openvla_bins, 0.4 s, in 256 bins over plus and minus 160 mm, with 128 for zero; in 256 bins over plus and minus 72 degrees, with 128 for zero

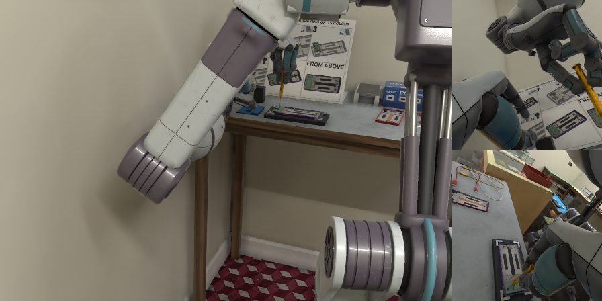R 171 -224 1458, -1 94 35, 59 28 -75, 0, tips 22 48 153, 25 71 154, 9 56 79. L 84 -232 1550, 43 5 90, 1 100 -6, 12, tips 22 -35 154, 23 -82 155, 9 -54 92. Base. Camera 1254, 3 -93 -37

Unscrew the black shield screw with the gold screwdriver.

128 128 128 129 105 119 0 128 128 128 128 128 128 128 128 128 128 128 128 128 128 128 27 128 128 128 128 128 128 128 128 128 128 128 128
